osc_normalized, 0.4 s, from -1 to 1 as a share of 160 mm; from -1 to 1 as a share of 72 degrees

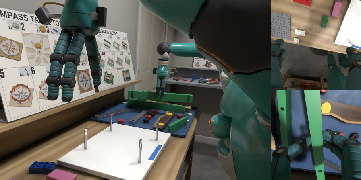R 393 -454 985, 1 -1 -100, -6 100 -1, 16, tips 0 -14 142, 12 18 145, -12 19 145. L 470 337 1149, 0 0 -100, 0 -100 0, 126, tips 0 75 145, 12 -74 147, -12 -74 147. Base. Camera 298 702 1218, 19 -96 -19, -98 -20 5

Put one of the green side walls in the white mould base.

[0.038, 0.304, 0.094, -0.003, 0.001, 0.184, 0.99, 0.000, 0.000, 0.000, 0.000, 0.000, 0.000, 0.000, 0.000, 0.000, 0.000, 0.000, 0.000, 0.000, 0.000, 0.000, -1.00, 0.000, 0.000, 0.000, 0.000, 0.000, 0.000, 0.000, 0.000, 0.000, 0.000, 0.000, 0.000]
